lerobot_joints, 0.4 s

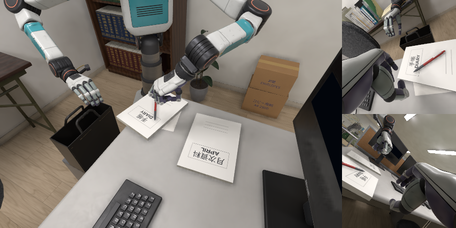R joints -59 61 18 125 39 18 7, 342 -293 795, 59 32 -75, 65 36 67, 45, tips 15 18 122, 21 77 123, 4 78 123, -13 78 120, -28 80 107. L joints 75 25 -81 91 98 -64 -48, 472 -55 829, 0 0 -100, 28 96 0, 14, tips 17 -25 104, 17 -71 106, 6 -36 86, -9 -31 78, -18 -32 70. Torso joints 340. Camera 947 -187 1273, -67 21 -71, 31 95 -2
{"right_j1.pos": -59.0, "right_j2.pos": 61.3, "right_j3.pos": 17.6, "right_j4.pos": 125.0, "right_j5.pos": 39.2, "right_j6.pos": 18.4, "right_j7.pos": 6.6, "right_grip.pos": 48, "right_thumb_x.pos": 14.8, "right_thumb_y.pos": 18.0, "right_thumb_z.pos": 121.8, "right_index_x.pos": 20.9, "right_index_y.pos": 77.3, "right_index_z.pos": 122.9, "right_middle_x.pos": 4.0, "right_middle_y.pos": 77.8, "right_middle_z.pos": 122.7, "right_ring_x.pos": -12.5, "right_ring_y.pos": 78.0, "right_ring_z.pos": 119.6, "right_little_x.pos": -28.0, "right_little_y.pos": 79.8, "right_little_z.pos": 106.8, "left_j1.pos": 75.0, "left_j2.pos": 25.3, "left_j3.pos": -80.8, "left_j4.pos": 91.4, "left_j5.pos": 98.2, "left_j6.pos": -63.8, "left_j7.pos": -48.0, "left_grip.pos": 15, "left_thumb_x.pos": 17.1, "left_thumb_y.pos": -24.7, "left_thumb_z.pos": 104.2, "left_index_x.pos": 17.1, "left_index_y.pos": -70.7, "left_index_z.pos": 105.6, "left_middle_x.pos": 6.1, "left_middle_y.pos": -36.2, "left_middle_z.pos": 86.3, "left_ring_x.pos": -8.9, "left_ring_y.pos": -31.3, "left_ring_z.pos": 78.2, "left_little_x.pos": -18.2, "left_little_y.pos": -32.2, "left_little_z.pos": 70.3, "t1.pos": 340.0}

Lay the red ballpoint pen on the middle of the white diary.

{"right_j1.pos": -59.0, "right_j2.pos": 61.3, "right_j3.pos": 17.7, "right_j4.pos": 125.0, "right_j5.pos": 39.2, "right_j6.pos": 18.4, "right_j7.pos": 6.6, "right_grip.pos": 48, "right_thumb_x.pos": 14.7, "right_thumb_y.pos": 17.9, "right_thumb_z.pos": 121.6, "right_index_x.pos": 20.9, "right_index_y.pos": 77.5, "right_index_z.pos": 122.9, "right_middle_x.pos": 4.0, "right_middle_y.pos": 78.0, "right_middle_z.pos": 122.7, "right_ring_x.pos": -12.5, "right_ring_y.pos": 77.8, "right_ring_z.pos": 119.6, "right_little_x.pos": -27.9, "right_little_y.pos": 79.8, "right_little_z.pos": 107.1, "left_j1.pos": 75.4, "left_j2.pos": 25.2, "left_j3.pos": -80.4, "left_j4.pos": 90.6, "left_j5.pos": 98.7, "left_j6.pos": -64.5, "left_j7.pos": -48.6, "left_grip.pos": 15, "left_thumb_x.pos": 16.4, "left_thumb_y.pos": -24.3, "left_thumb_z.pos": 103.7, "left_index_x.pos": 17.0, "left_index_y.pos": -70.8, "left_index_z.pos": 105.4, "left_middle_x.pos": 5.7, "left_middle_y.pos": -35.8, "left_middle_z.pos": 86.7, "left_ring_x.pos": -9.1, "left_ring_y.pos": -31.2, "left_ring_z.pos": 77.9, "left_little_x.pos": -17.4, "left_little_y.pos": -32.5, "left_little_z.pos": 70.7, "t1.pos": 339.9}
